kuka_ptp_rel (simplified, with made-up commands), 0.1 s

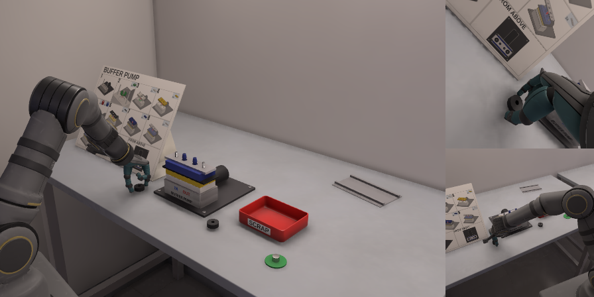R joints -12 33 33 100 -70 36 82, 495 283 866, 0 0 -100, 99 11 0, 24, tips 13 14 104, 12 65 105, 5 36 62. Torso joints 489. Base. Camera -79 -747 1459, 60 70 -38, 76 -65 0

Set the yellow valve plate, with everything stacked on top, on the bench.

PTP_REL {A1 0.86, A2 -0.98, A3 0.98, A4 -0.23, A5 1.74, A6 0.69, A7 -1.92}
GRIP(25.5)
SET_thumb({thumb_x -0.1, thumb_y -2.7, thumb_z 0.0})
SET_index({index_x 0.0, index_y 2.6, index_z 0.0})
